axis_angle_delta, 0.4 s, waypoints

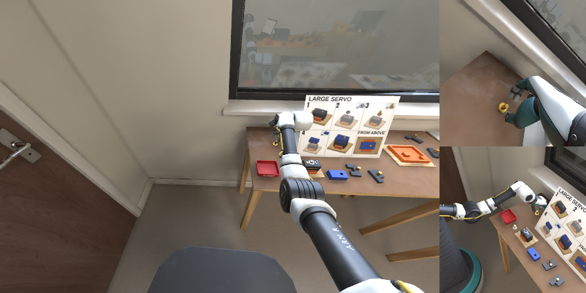R 708 -266 45, 0 0 -100, 100 2 0, 31, tips 15 24 124, 24 70 126, 6 70 126, -10 40 66, -22 39 59. Base. Camera 110 3 600, 68 5 -73, 7 -100 -1

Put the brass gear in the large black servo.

position: -0.1 0.1 -1.8; rotation: 0.23 -0.97 0.05 0.1; gripper: 3.2; thumb: 0.0 0.0 0.0; index: 0.0 0.1 0.0; middle: 0.0 0.0 0.0; ring: 0.0 0.0 -0.1; little: 0.0 0.0 -0.1
base: 0.0 0.0 0.0
